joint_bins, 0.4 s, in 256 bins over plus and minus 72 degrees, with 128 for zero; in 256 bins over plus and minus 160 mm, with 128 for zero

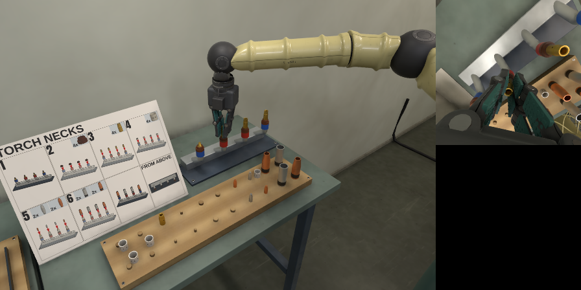R joints 106 10 79 76 107 86 -72, 809 145 123, 0 0 -100, -68 -73 0, 11. Torso joints 560. Camera 55 452 643, 76 -29 -58, -37 -93 -2

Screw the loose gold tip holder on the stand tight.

133 127 121 129 134 123 206 0 128
